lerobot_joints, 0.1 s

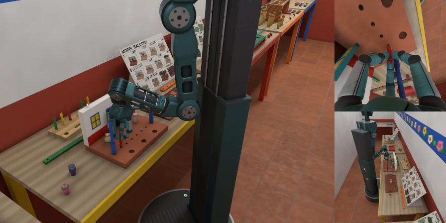R joints 15 -14 130 -36 -112 -95, 282 -98 92, 14 8 -99, 39 91 13, 7, tips 0 -12 152, 11 6 152, -10 6 152. Torso joints 710. Base. Camera 424 821 774, -30 -79 -53, -94 35 0
{"j1.pos": 15.1, "j2.pos": -13.6, "j3.pos": 130.0, "j4.pos": -35.7, "j5.pos": -112.1, "j6.pos": -94.5, "grip.pos": 5, "thumb_x.pos": 0.0, "thumb_y.pos": -11.9, "thumb_z.pos": 151.9, "index_x.pos": 10.7, "index_y.pos": 6.1, "index_z.pos": 152.1, "middle_x.pos": -10.3, "middle_y.pos": 6.0, "middle_z.pos": 152.2, "t1.pos": 709.8, "forward.pos": 0.0, "left.pos": 0.0, "turn_left.pos": 0.0}

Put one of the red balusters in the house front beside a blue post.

{"j1.pos": 15.1, "j2.pos": -13.8, "j3.pos": 129.7, "j4.pos": -35.6, "j5.pos": -111.7, "j6.pos": -94.2, "grip.pos": 0, "thumb_x.pos": 0.0, "thumb_y.pos": -2.2, "thumb_z.pos": 147.3, "index_x.pos": -1.4, "index_y.pos": -3.8, "index_z.pos": 145.1, "middle_x.pos": 1.7, "middle_y.pos": -1.1, "middle_z.pos": 145.3, "t1.pos": 709.8, "forward.pos": 0.0, "left.pos": 0.0, "turn_left.pos": 0.0}
